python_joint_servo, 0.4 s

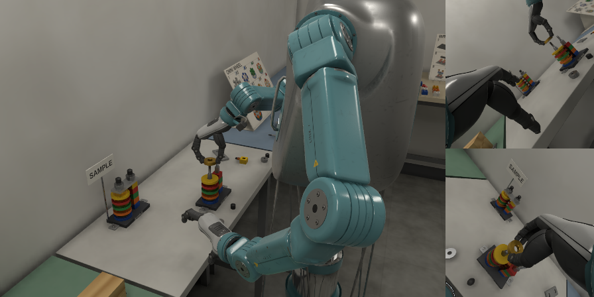R joints 26 18 -68 116 -3 -90 62, 350 -18 160, 0 0 -100, 99 15 0, 33, tips 15 21 124, 21 68 125, 4 70 125. L joints -27 52 -33 98 40 32 -10, 274 250 82, 55 -33 -77, -66 40 -64, 96, tips 15 12 123, 21 -106 124, 4 -106 125. Torso joints 461. Base. Camera -36 970 710, 30 -85 -44, -94 -33 0
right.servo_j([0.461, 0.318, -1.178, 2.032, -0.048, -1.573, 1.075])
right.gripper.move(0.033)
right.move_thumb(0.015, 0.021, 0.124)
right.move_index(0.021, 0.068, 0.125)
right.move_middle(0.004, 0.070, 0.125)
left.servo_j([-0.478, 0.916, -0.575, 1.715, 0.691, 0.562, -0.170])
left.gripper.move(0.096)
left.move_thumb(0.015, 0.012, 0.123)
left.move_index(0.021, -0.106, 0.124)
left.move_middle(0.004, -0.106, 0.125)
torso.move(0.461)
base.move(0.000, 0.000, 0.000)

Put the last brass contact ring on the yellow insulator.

right.servo_j([0.469, 0.292, -1.200, 1.994, -0.079, -1.586, 1.070])
right.gripper.move(0.018)
right.move_thumb(0.015, 0.030, 0.122)
right.move_index(0.021, 0.063, 0.125)
right.move_middle(0.004, 0.066, 0.124)
